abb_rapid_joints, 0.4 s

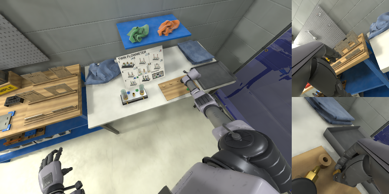R joints 24 40 33 -6 -48 76, 400 -785 831, 0 -9 -100, 6 -99 9, 5, tips 15 36 125, 21 59 126, 5 54 126, -11 40 66, -27 38 60. L joints -21 21 136 2 -49 14, 433 322 1016, 48 6 -88, -88 8 -47, 96, tips 15 12 123, 26 -105 124, 5 -106 125, -16 -106 122, -40 -102 103. Torso joints 520. Base. Head -39 62. Camera 210 -40 1614, 36 -29 -88, -63 -78 0
T_ROB_R: MoveAbsJ [23.8,39.6,32.9,-5.7,-48.3,75.7], vmax, fine, tool0;
T_ROB_R: g_MoveTo 5.0;
T_ROB_R: Set_thumb [14.9,36.3,125.4];
T_ROB_R: Set_index [21.4,58.7,126.0];
T_ROB_R: Set_middle [5.0,54.1,126.2];
T_ROB_R: Set_ring [-11.3,40.2,66.5];
T_ROB_R: Set_little [-27.0,37.6,59.9];
T_ROB_L: MoveAbsJ [-21.2,20.8,135.8,1.6,-49.0,13.9], vmax, fine, tool0;
T_ROB_L: g_MoveTo 96.0;
T_ROB_L: Set_thumb [15.0,12.0,123.1];
T_ROB_L: Set_index [25.9,-105.4,124.4];
T_ROB_L: Set_middle [5.0,-106.2,125.3];
T_ROB_L: Set_ring [-16.1,-106.3,121.7];
T_ROB_L: Set_little [-39.7,-102.0,103.2];
Set_torso [519.9];
Set_base [0.0,0.0,0.0];
Set_head [-38.9,62.1];

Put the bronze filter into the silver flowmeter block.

T_ROB_R: MoveAbsJ [19.7,41.5,41.9,-2.2,-54.2,75.4], vmax, fine, tool0;
T_ROB_R: g_MoveTo 0.0;
T_ROB_R: Set_thumb [16.0,46.6,121.1];
T_ROB_R: Set_index [21.4,53.6,123.9];
T_ROB_R: Set_middle [5.0,51.4,124.0];
T_ROB_R: Set_ring [-11.3,40.2,63.5];
T_ROB_R: Set_little [-27.0,37.6,56.9];
T_ROB_L: MoveAbsJ [-21.1,20.8,135.8,1.6,-49.1,13.9], vmax, fine, tool0;
Set_base [0.0,0.1,0.0];
